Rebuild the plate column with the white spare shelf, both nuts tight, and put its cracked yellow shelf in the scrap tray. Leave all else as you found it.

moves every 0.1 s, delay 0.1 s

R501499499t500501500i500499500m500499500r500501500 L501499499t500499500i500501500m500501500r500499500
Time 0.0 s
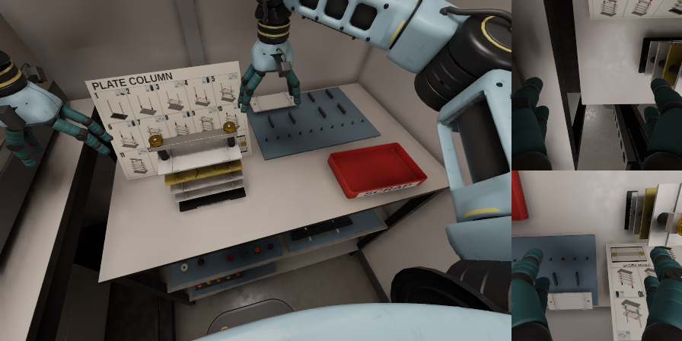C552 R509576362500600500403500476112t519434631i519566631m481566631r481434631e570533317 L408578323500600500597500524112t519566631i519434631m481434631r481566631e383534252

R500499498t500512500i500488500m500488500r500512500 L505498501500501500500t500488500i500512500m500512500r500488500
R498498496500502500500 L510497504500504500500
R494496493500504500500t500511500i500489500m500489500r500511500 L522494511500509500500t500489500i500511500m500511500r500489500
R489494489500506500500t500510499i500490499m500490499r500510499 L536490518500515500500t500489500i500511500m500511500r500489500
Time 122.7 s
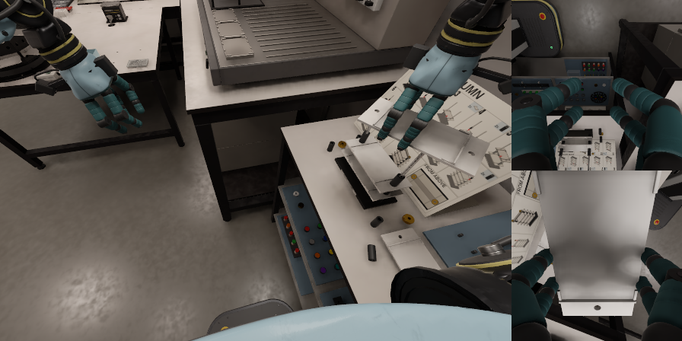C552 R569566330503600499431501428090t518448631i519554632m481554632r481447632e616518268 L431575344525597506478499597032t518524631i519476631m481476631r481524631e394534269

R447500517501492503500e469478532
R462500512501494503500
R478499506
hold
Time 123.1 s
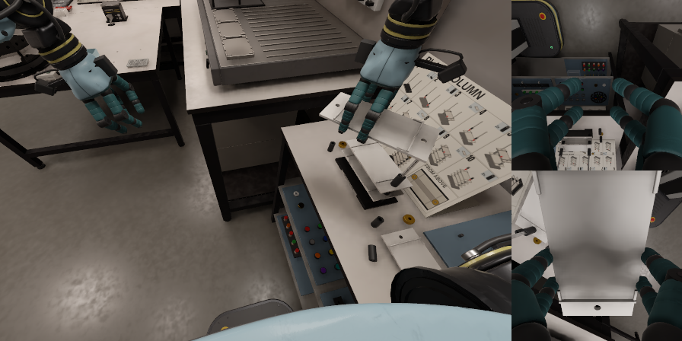C552 R553566335502600499437501422090t518448631i519554632m481554632r481447632e605509278 L432576344525597506478500597032t518524631i519476631m481476631r481524631e395534269

hold
hold
hold
hold
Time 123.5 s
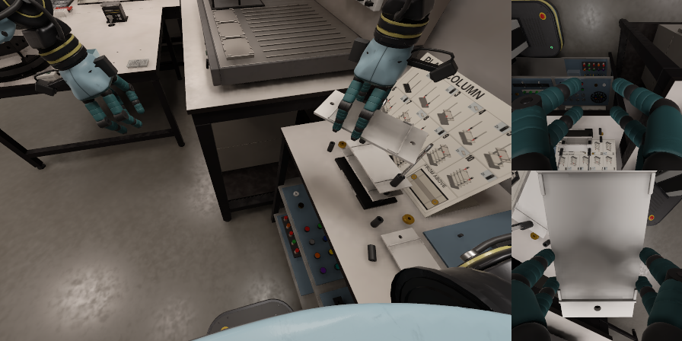C552 R552566336501600500438500422090t518448631i519554632m481554632r481447632e604508280 L432575344525597506478500597032t518524631i519476631m481476631r481524631e394534269

B501501496
B503503489
B505506481
B508509473
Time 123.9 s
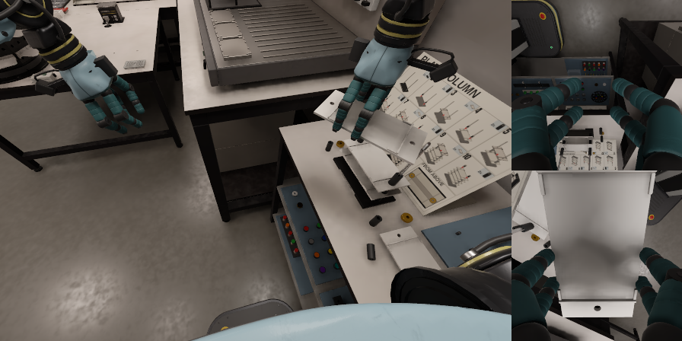C552 R551566336500600500438500422090t518448631i519554632m481554632r481447632e603508280 L431575344525597506478499597032t518524631i519476631m481476631r481524631e394534268

B510512464
B512514456
B514515450
B517517444
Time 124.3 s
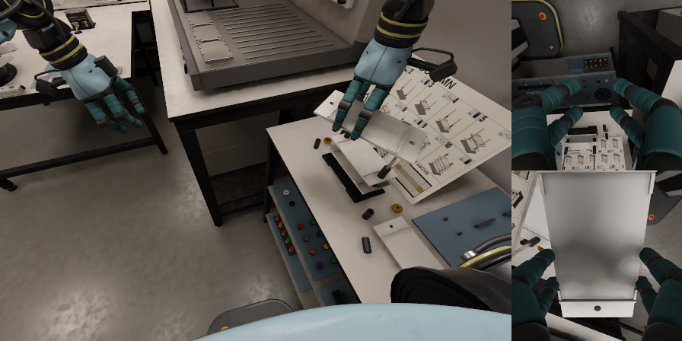C552 R552566336501600500438500422090t518448631i519554632m481554632r481447632e604508281 L432576344525597506478500597032t518524631i519476631m481476631r481524631e395534267

B519519437
B520521431
B521522426
B523524421
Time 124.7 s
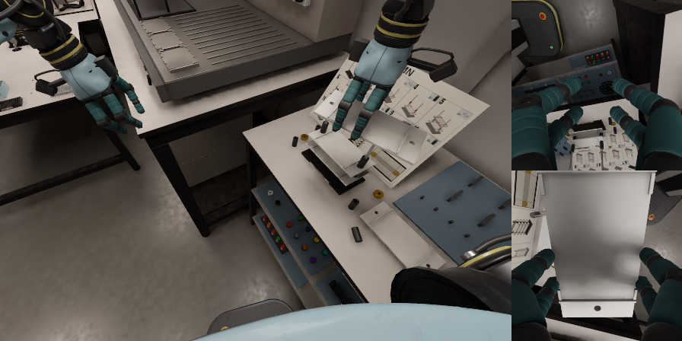C552 R552566336500600500438500422090t518448631i519554632m481554632r481447632e603508282 L432576344525597506478500597032t518524631i519476631m481476631r481524631e395534265

B524525418
B525526415
B526526413
B527526411
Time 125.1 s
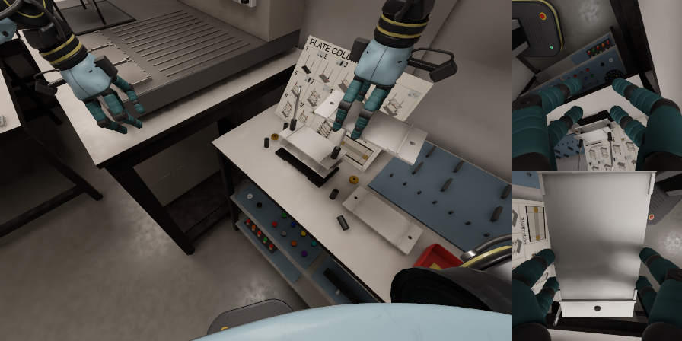C552 R552566336500600500438500422090t518448631i519554632m481554632r481447632e604508282 L432576344525597506478500597032t518524631i519476631m481476631r481524631e395534265

B527526411
B526526411
B526526412
B525526414
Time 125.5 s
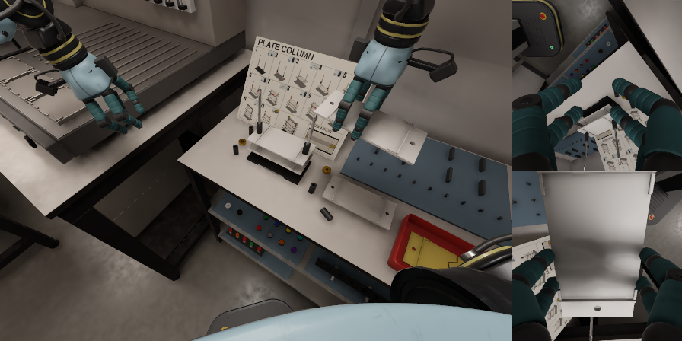C552 R552566336500600500438500422090t518448631i519554632m481554632r481447632e604508282 L432576344525597506478500597032t518524631i519476631m481476631r481524631e395534264

B525525417
B523524420
B522523424
B521522428
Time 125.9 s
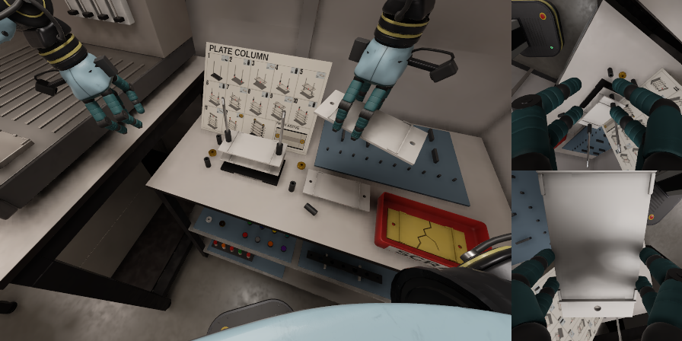C552 R552566336500600500438500422090t518448631i519554632m481554632r481447632e604508282 L432576344525597506478500597032t518524631i519476631m481476631r481524631e395534265

B520520434
B517518440
B515516447
B513515453
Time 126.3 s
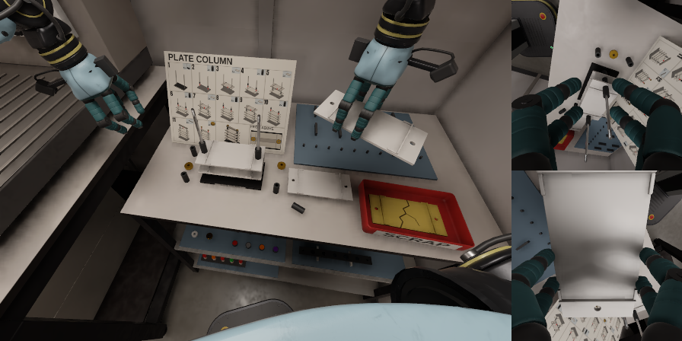C552 R552566336501600500438500422090t518448631i519554632m481554632r481447632e604508281 L432576344525597506478500597032t518524631i519476631m481476631r481524631e395534266

B511513461
B509510469
B507507477
B504505485
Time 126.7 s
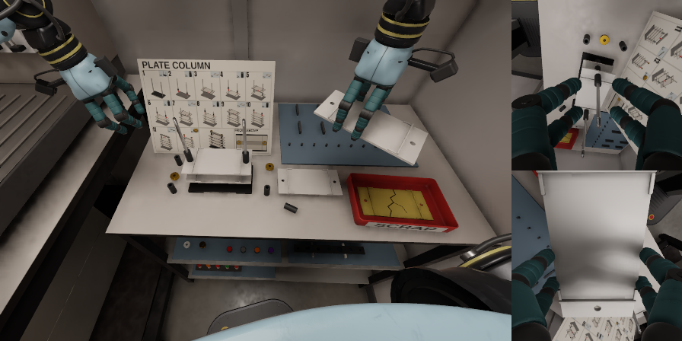C552 R552566336501600500438500422090t518448631i519554632m481554632r481447632e604508280 L432576344525597506478500597032t518524631i519476631m481476631r481524631e395534267

B502502493
hold
hold
hold
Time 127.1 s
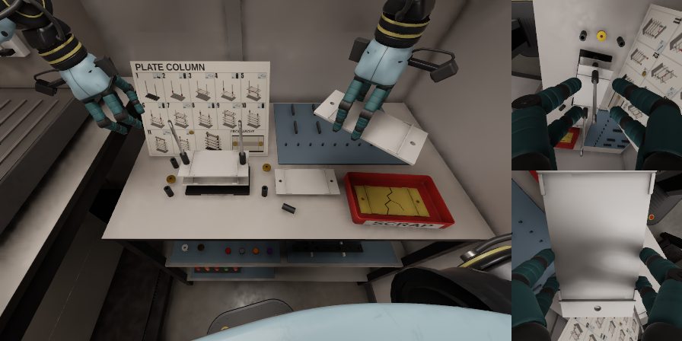C552 R552566336501600500438500422090t518448631i519554632m481554632r481447632e604508279 L432576344525597506478500597032t518524631i519476631m481476631r481524631e394534269

hold
hold
R502501499500501500500
R506504498500503500500
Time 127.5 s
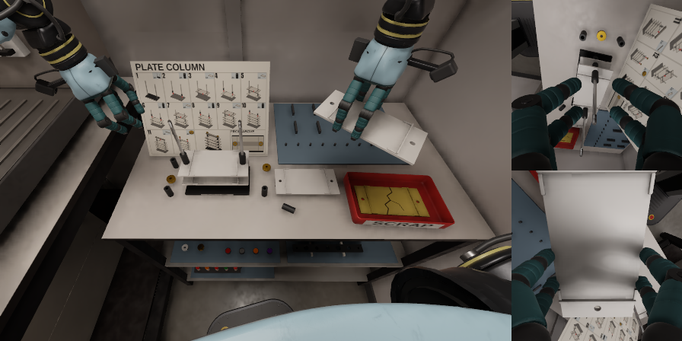C552 R552566336500600500438500422090t518448631i519554632m481554632r481447632e604508280 L432576344525597506478500597032t518524631i519476631m481476631r481524631e394534269

R512510498500506500500
R519517498499509500500
R526523499499513499500
R532528499498516499500
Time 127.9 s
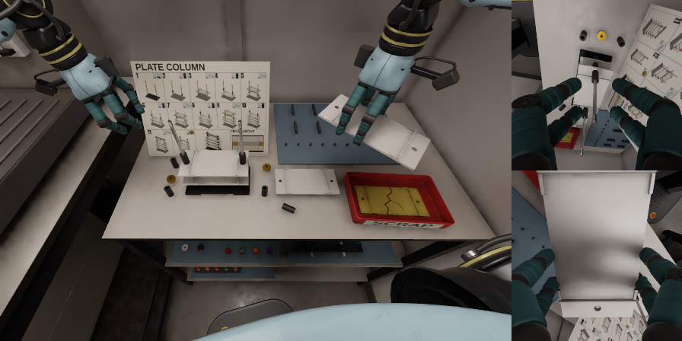C552 R555569336500600500434500425090t518448631i519554632m481554632r481447632e606510279 L432576344525597506478500597032t518524631i519476631m481476631r481524631e394534269

R536531498499518499500
R537533498499519499500
R538534498499519499500
R537534498498519498500
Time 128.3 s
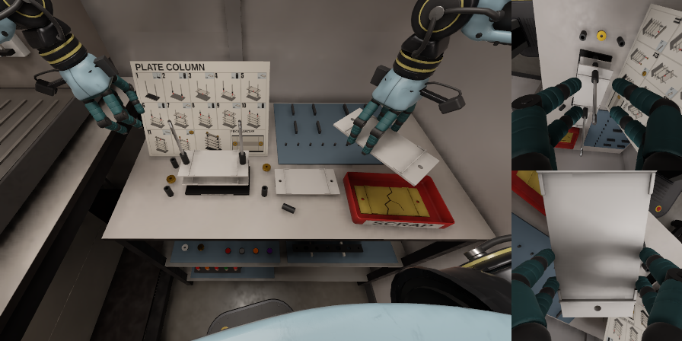C552 R565578336500600498421499438090t518448631i519554632m481554632r481447632e612516276 L432576344525597506478500597032t518524631i519476631m481476631r481524631e394534269

R538534498498519498500
R538534498498519498500
R538533498499519498500
R538533498499519498500
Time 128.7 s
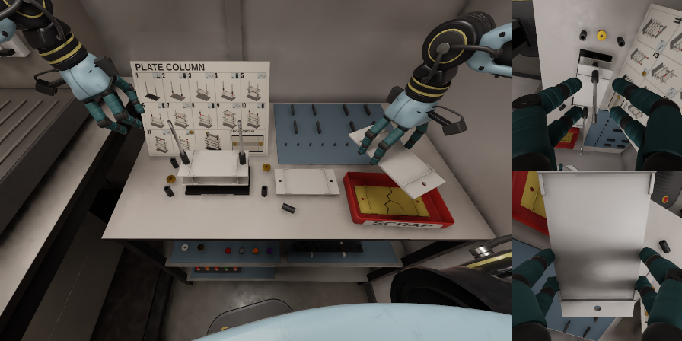C552 R578591336500600495409498458090t518448631i519554632m481554632r481447632e616523273 L432576344525597506478500597032t518524631i519476631m481476631r481524631e394534269

R538533498499519498500
R538533498499519499500
R538534497498519499500
R538533498498519499500
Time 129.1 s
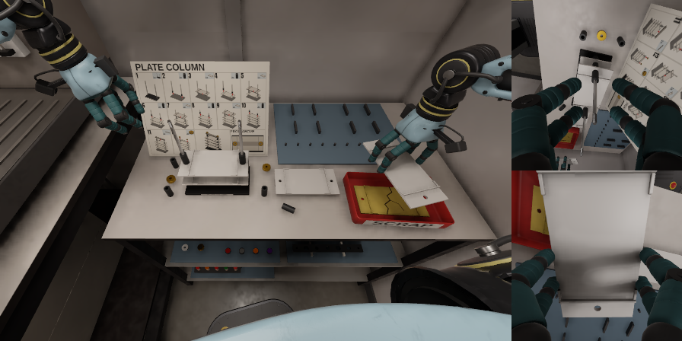C552 R589600336500600494403498475090t518448631i519554632m481554632r481447632e619526271 L431576344525597506478500597032t518524631i519476631m481476631r481524631e394534269

R537534498498519498500
R534534498499518498500
R528534497499514498500
R520533497500510499500
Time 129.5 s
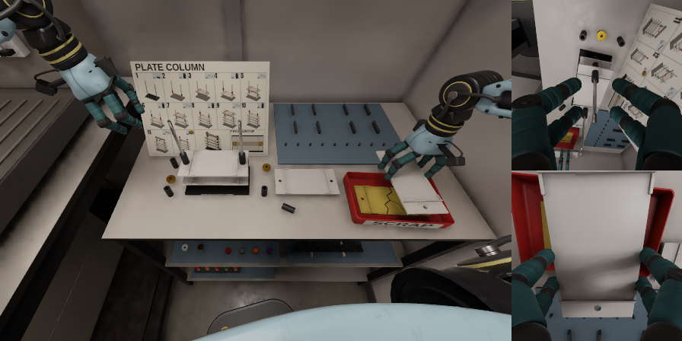C552 R602613336499600492400499498090t518448631i519554632m481554632r481447632e619528271 L431576344525597506478500597032t518524631i519476631m481476631r481524631e394534269

R512532498500506499500
R506530498
R502525498
R500518498
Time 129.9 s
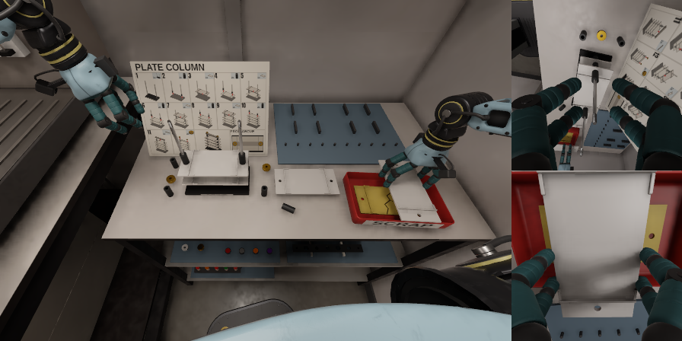C552 R606623336499600491400500505090t518448631i519554632m481554632r481447632e620533273 L431576344525597506478500597032t518524631i519476631m481476631r481524631e394534269

R499510498
hold
hold
R499499499
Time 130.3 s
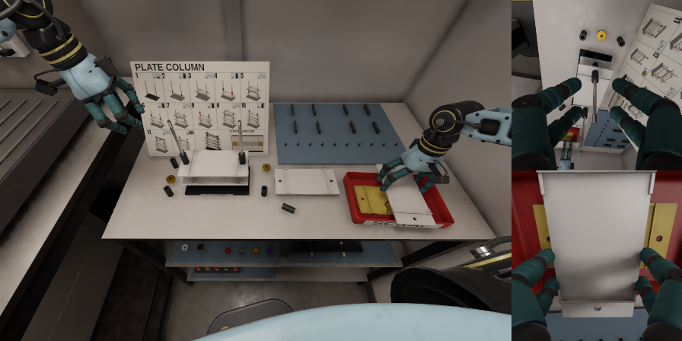C552 R606627335499600491400500505090t518448631i519554632m481554632r481447632e621536273 L431576344525597506478500597032t518524631i519476631m481476631r481524631e394534269

hold
hold
R500503498i500472501m500471501r500526501
R500507497
R500510497
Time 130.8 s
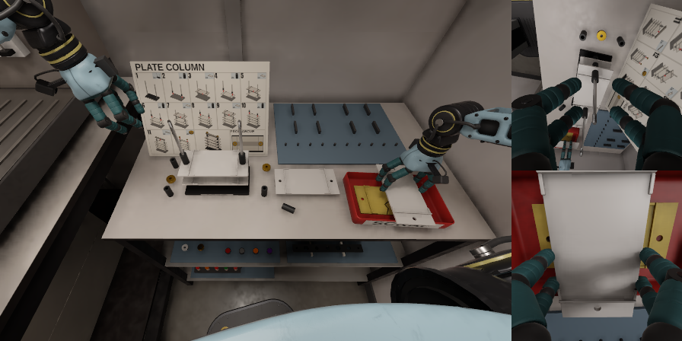C552 R606628336499600491400500505090t518448631i519554632m481554632r481447632e621537274 L431576344525597506478500597032t518524631i519476631m481476631r481524631e394534269

R500510498t500514501i500479501m500478501r500520501
R500507499t500505501i500493501m500493501r500507501
R499504499500501500500t500499500i500501500m500501500r500499500
Rt500497500i500503500m500503500r500497500
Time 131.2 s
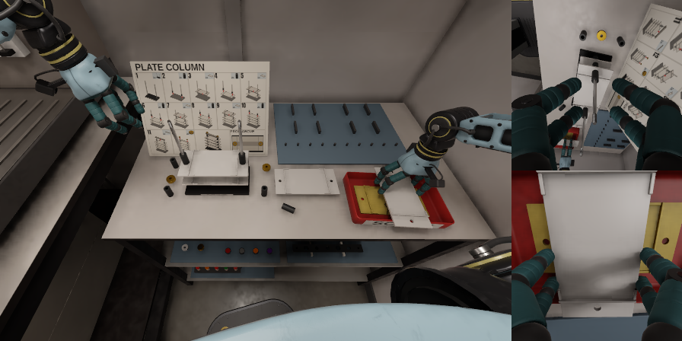C552 R606631335499600491400500505091t518447631i519554632m481554632r481447632e621539274 L431576344525597506478500597032t518524631i519476631m481476631r481524631e394534269

R499499498t500495500i500505500m500505500r500495500
Rt500493500i500506500m500506500r500494500
Ri500503500m500503500
Rt500498500
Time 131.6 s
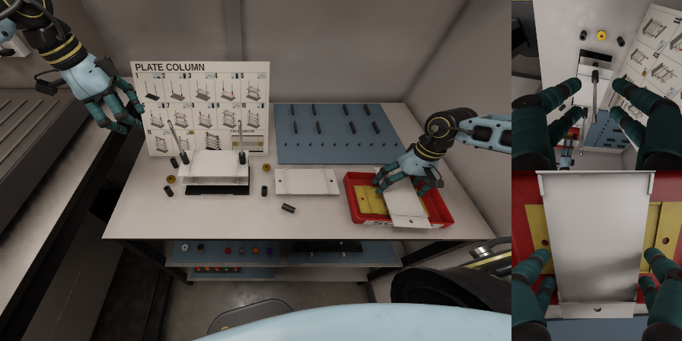C552 R606631335499600491400500506104t518440631i519560632m481560632r481441632e621540274 L431576344525597506478500597032t518524631i519476631m481476631r481524631e394534269

hold
hold
Re502507497
Re504514494
Re505518492
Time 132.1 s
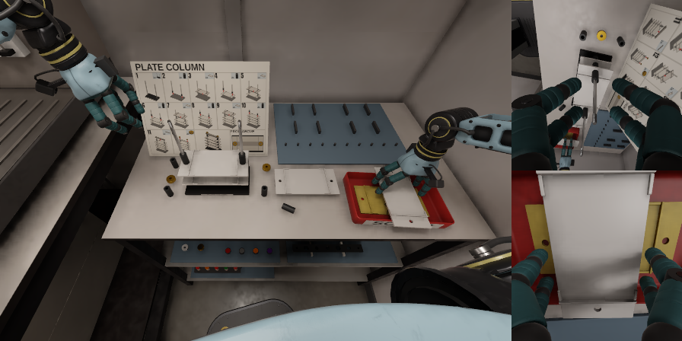C552 R606631335499600491400500506104t518440631i519560632m481560632r481439632e621540274 L431576344525597506478500597032t518524631i519476631m481476631r481524631e394534269

Re504518494
Re504518494
hold
Re503513497
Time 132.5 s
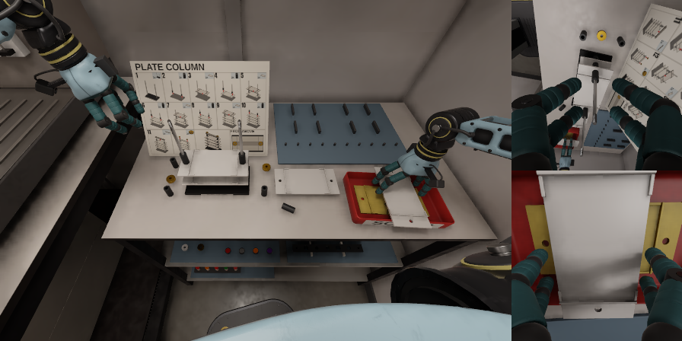C552 R606631335499600492400500506104t518440631i519560632m481560632r481439632e623544272 L431575344525597506478500597032t518524631i519476631m481476631r481524631e394534269

hold
Re501511497 Le501501502
hold
Re501510498 Le500501501
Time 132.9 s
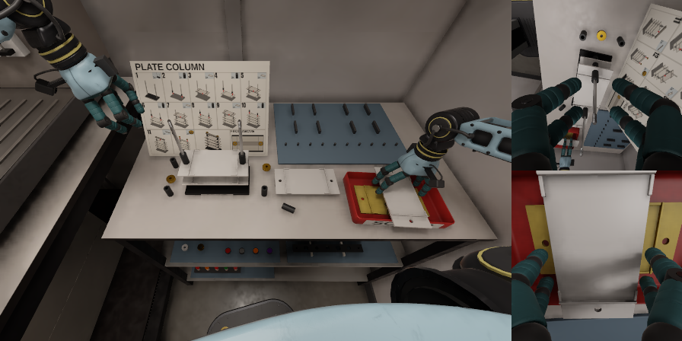C552 R606631335499600491400500506104t518440631i519560632m481560632r481439632e623547270 L431575344525597506478500597032t518524631i519476631m481476631r481524631e394534269

hold
Re500509498 Le500501501
hold
hold
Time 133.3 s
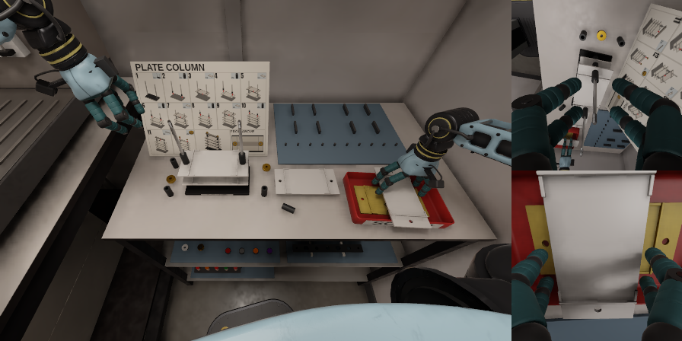C552 R606631335499600491400500506104t518440631i519560632m481560632r481439632e624550270 L431576344525597506478500597032t518524631i519476631m481476631r481524631e394535269

Re500507499 Le500500501
hold
Re500510498 Le501500502
hold
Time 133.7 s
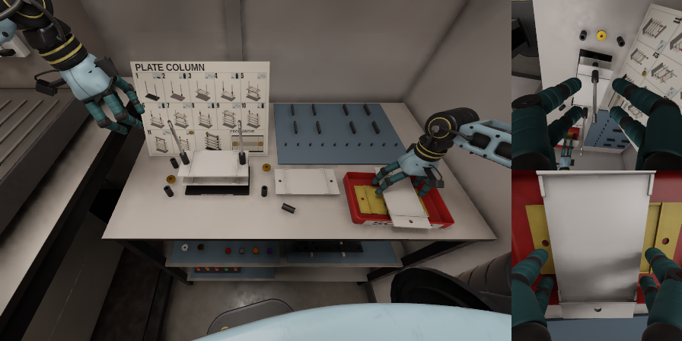C552 R606631335499600491400500506104t518440631i519560632m481560632r481439632e624552269 L431576344525597506478500597032t518524631i519476631m481476631r481524631e394535269

Re500510498 Le501499501
hold
Re499509498
hold
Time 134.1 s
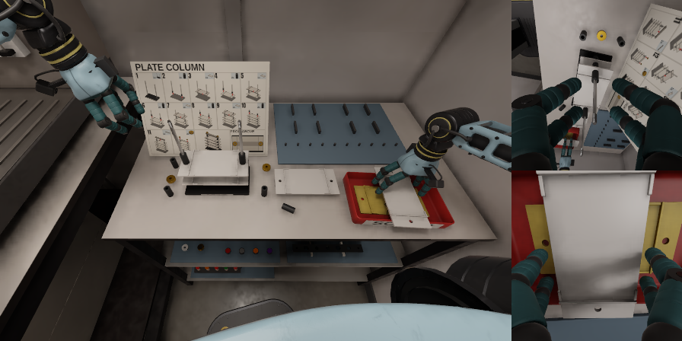C552 R606631335499600491400500506104t518440631i519560632m481560632r481439632e624555268 L431576344525597506478500597032t518524631i519476631m481476631r481524631e394535269

hold
hold
hold
hold
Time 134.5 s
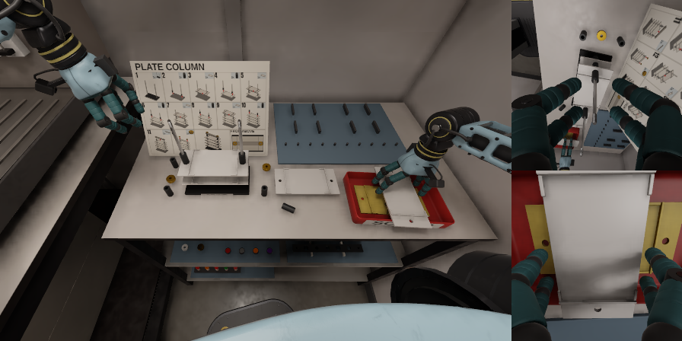C552 R606631335499600491400500506104t518440631i519560632m481560632r481439632e624556268 L431575344525597506478500597032t518524631i519476631m481476631r481524631e394534269

R499500498502500500500
R499501498503500500500
R499502498505500499500
R499502498506499499500
R499502498506499499500
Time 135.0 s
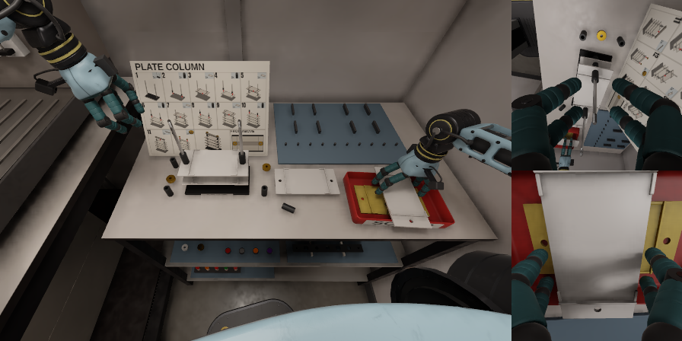C552 R606632335500600495400500506104t518440631i519560632m481560632r481439632e624557266 L431575344525597506478500597032t518524631i519476631m481476631r481524631e394534269

R499500498505500499500t500506500i500496500m500496500r500505500
R499500498t500512500i500490500m500490500r500511500e501497496
R500501498502500500500i500490499m500490499e500496501
Rt500499500i500494500m500494500r500506500
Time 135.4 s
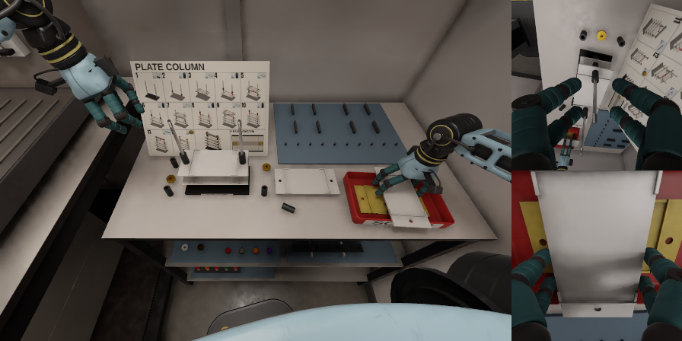C552 R606632335501600500400501506093t518446631i519556632m481555632r481445632e625558263 L431575344525597506478500597032t518524631i519476631m481476631r481524631e394535269

Rt500505501i500491502m500492502r500507502
Rt500513502i500480503m500480503r500518503
Rt500521501i500472502m500472502r500528502
Rt500519501
hold
R499496499
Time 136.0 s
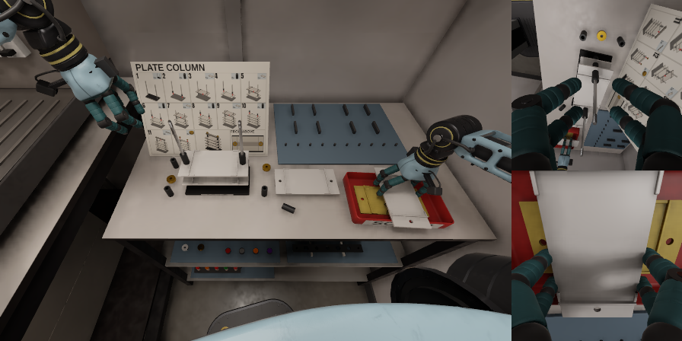C552 R606633335500600500400500505090t518447631i519554632m481553632r481447632e625558263 L431576344525597506478500597032t518524631i519476631m481476631r481524631e394535269

R499489499i500472501
R492480499500498500500e501495500
R481471500500494500500
R464469501500489500500
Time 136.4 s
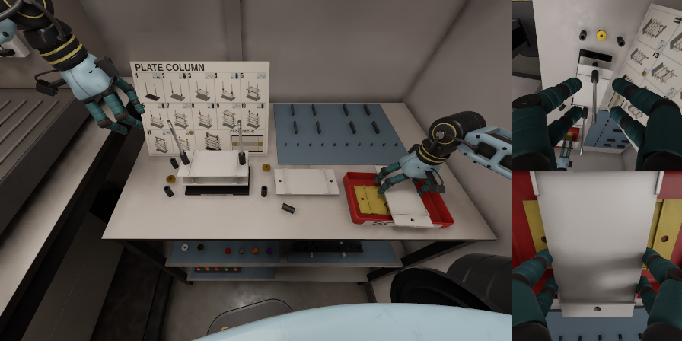C552 R605629335500600501400500505090t518448631i519554632m481554632r481447632e625558262 L431576344525597506478500597032t518524631i519476631m481476631r481524631e394534269

R447470503500484500500
R435472504500480500500
R429473504499478500500
R428471504499477500500
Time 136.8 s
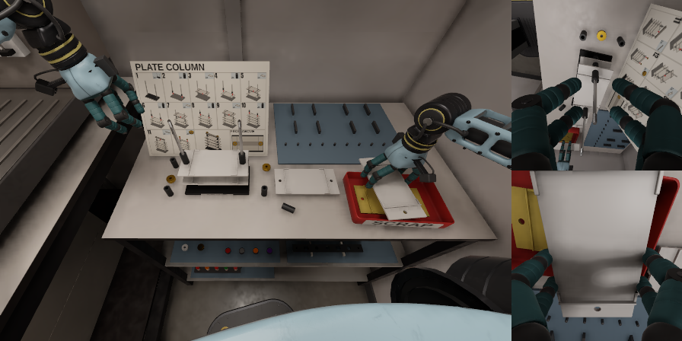C552 R590620336501600501401501488090t518448631i519554632m481554632r481447632e624554267 L431575344525597506478500597032t518524631i519476631m481476631r481524631e394534269

R429468504499476500500
R431463505500476501500e480477544
R433459505500476501500e476473545
R435456505500477501500
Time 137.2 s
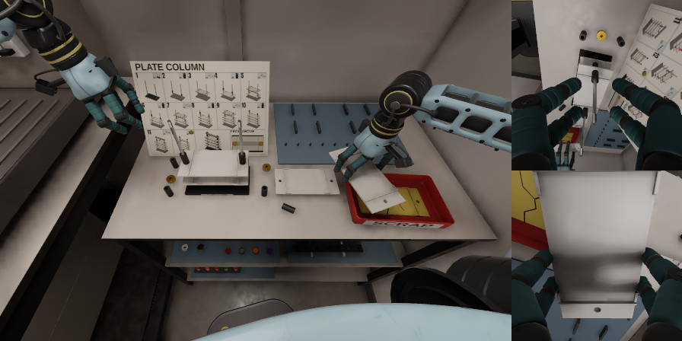C552 R567610338501600500407501463090t518448631i519554632m481554632r481447632e620549280 L432575344525597506478500597032t518524631i519476631m481476631r481524631e394534269

R436455505500477500500
R436454505500477500500
R436453505500477501500
R437453505500477501500
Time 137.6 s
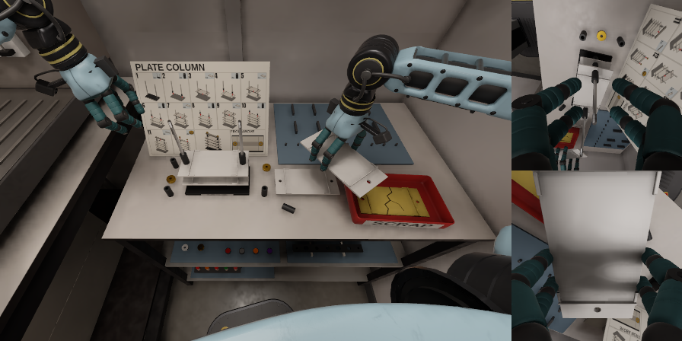C552 R548596340501600500420501441090t518448631i519554632m481554632r481447632e611540293 L432576344525597506478500597032t518524631i519476631m481476631r481524631e394534269

R437453505500477501500e453469532
R436455505500477501500
R434459505500476500500e443469526
R431466505500476501500e439474524
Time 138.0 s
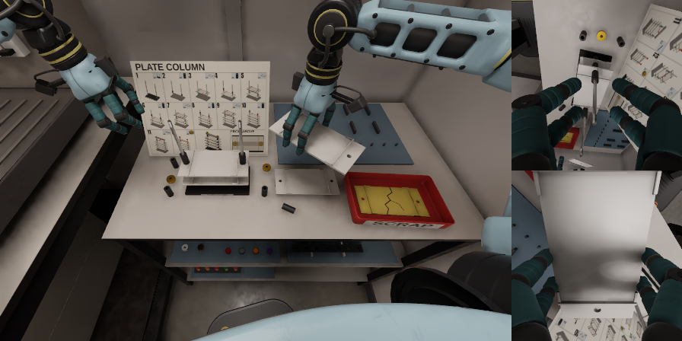C552 R528582342501600500437501422090t518448631i519554632m481554632r481447632e597530304 L432576344525597506478500597032t518524631i519476631m481476631r481524631e394534269

R428475505500476500500
R425484505500476501500
R424493505501476501500
R423500506501477501500
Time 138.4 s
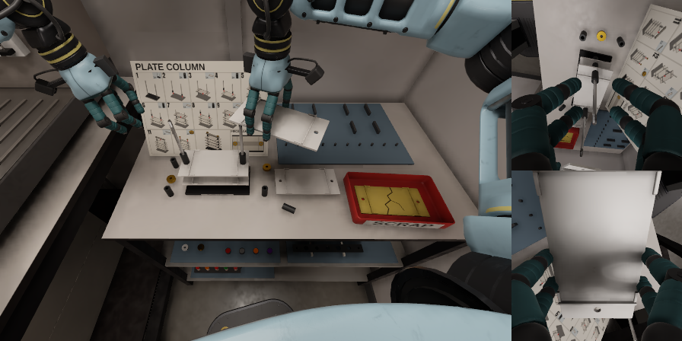C552 R505574344501600499460500409090t518448631i519554632m481554632r481447632e577523311 L432575344525597506478500597032t518524631i519476631m481476631r481524631e394534269

R424505505501477501500
R425507505501478501500
R428508505501478501500
R438507504501481501500
